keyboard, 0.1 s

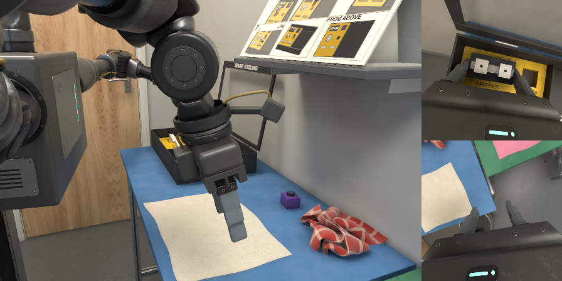R 27 221 367, 25 97 6, 23 0 -97, 60. L -5 379 1314, 54 82 21, 37 0 -93, 88. Base. Camera 434, 0 30 95, 100 -1 0

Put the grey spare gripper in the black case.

L> f1 z14
